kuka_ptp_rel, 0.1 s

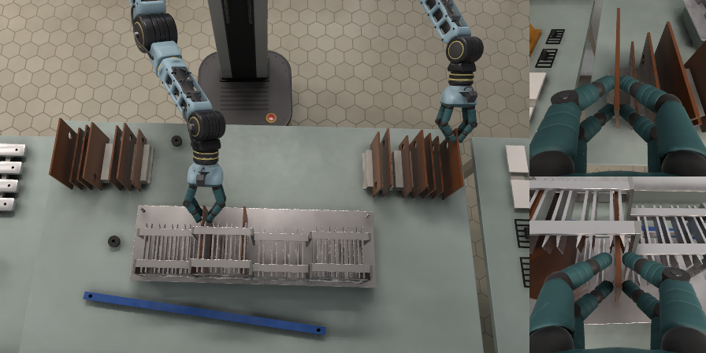R joints 58 -8 -34 46 -10 -56 131, 760 -52 167, 82 -7 -58, -5 -100 4, 10, tips 19 -13 130, 19 12 131, -19 12 131, -19 -13 131. L joints -9 61 18 79 85 -40 58, 540 601 130, 82 0 -57, -2 -100 -2, 1, tips 18 8 131, 19 -9 132, -19 -9 131, -19 8 131. Torso joints 756. Base. Camera 1012 101 1243, -31 0 -95, 0 100 -1

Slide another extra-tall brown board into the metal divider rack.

R: PTP_REL {A1 -0.03, A2 0.02, A3 0.00, A4 0.08, A5 0.00, A6 -0.03, A7 -0.01}
R: GRIP(21.2)
L: PTP_REL {A1 -0.06, A2 0.00, A3 0.06, A4 0.04, A5 -0.01, A6 0.00, A7 0.02}
L: GRIP(0.0)
L: SET_thumb({thumb_x 0.0, thumb_y -8.6, thumb_z -7.2})
L: SET_index({index_x 0.0, index_y 11.5, index_z -13.1})
L: SET_middle({middle_x 0.0, middle_y 10.5, middle_z -12.4})
L: SET_ring({ring_x 0.0, ring_y -10.7, ring_z -12.3})
